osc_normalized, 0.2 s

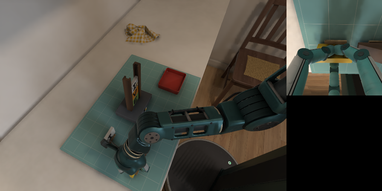R 316 332 49, -3 0 -100, -21 -98 1, 4, tips 0 -6 151, 5 3 151, -17 10 152. Camera 216 394 664, 37 -41 -83, -74 -67 1

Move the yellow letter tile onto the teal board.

[-0.001, -0.002, -0.016, 0.000, 0.000, 0.000, 1.00, 0.000, -0.163, 0.086, 0.162, 0.089, 0.128, -0.134, 0.079, 0.110]
